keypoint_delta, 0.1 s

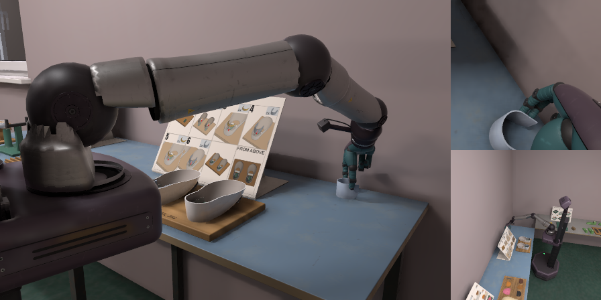R 348 335 984, 0 100 0, 20 0 98, 53, tips 15 12 125, 24 78 126, 6 81 125, -10 40 66, -21 39 60. Base. Camera 1160, 0 24 97, 100 0 0

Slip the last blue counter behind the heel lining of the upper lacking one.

R501499500500500504498500495t500505499i500498500m500498500r500500500l500500499
